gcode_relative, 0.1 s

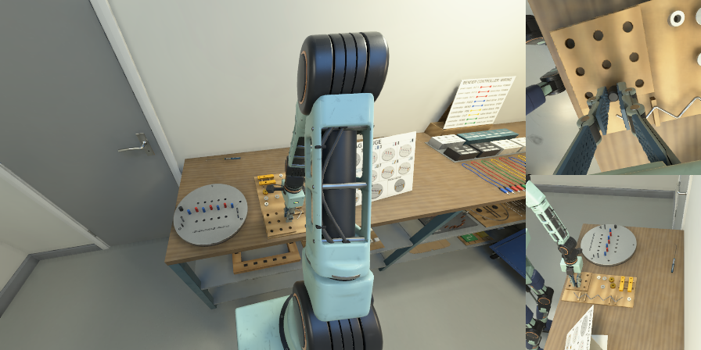R 403 -74 40, 0 0 -100, 100 -1 0, 14. Base. Camera 1 118 693, 71 -15 -69, -20 -98 0

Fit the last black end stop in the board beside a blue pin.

G91 G1 X0.2 Y1.0 Z6.0 A0.0 B0.0 C0.0 S0.0
